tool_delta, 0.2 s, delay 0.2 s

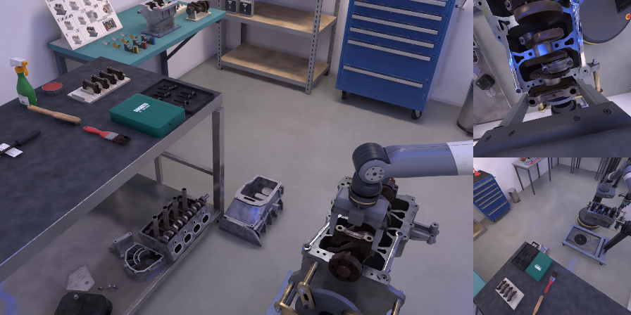R 297 819 792, 0 100 0, 89 0 -47, 95. Base. Camera 1864, 1 60 80, 100 -2 0

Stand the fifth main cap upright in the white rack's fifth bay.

R499500469500500500490 B500500500
